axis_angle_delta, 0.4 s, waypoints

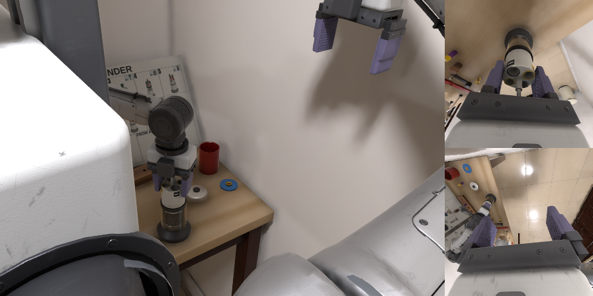R 527 39 508, 0 0 -100, 0 -100 0, 94. L 371 306 144, 0 0 -100, 61 -80 0, 52. Base. Camera 29 -279 692, 53 65 -55, 79 -61 5

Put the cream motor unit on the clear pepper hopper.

right position: 0.0 0.0 0.0
left position: 0.0 0.0 0.3; rotation: -0.39 -0.86 -0.33 0.2; gripper: 4.2
base: 0.0 0.0 0.0
